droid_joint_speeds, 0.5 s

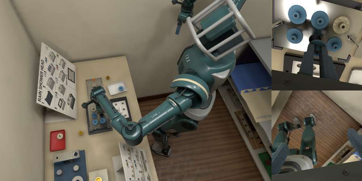R joints 13 143 12 138 146 -70 37, 249 -251 348, 0 0 -100, 0 -100 0, 110. L joints 74 66 -88 95 83 -78 70, 456 374 84, 1 -1 -100, 65 -76 1, 11. Torso joints 460. Base. Camera 90 779 1195, 19 -48 -85, -89 -46 6

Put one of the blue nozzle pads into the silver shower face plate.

[0.00, 0.00, 0.00, 0.00, 0.00, 0.00, 0.00, 0.00, -0.04, 0.00, -0.01, -0.04, -0.01, 0.05, -0.03, 0.93, 0.000, 0.000, 0.000, 0.000]
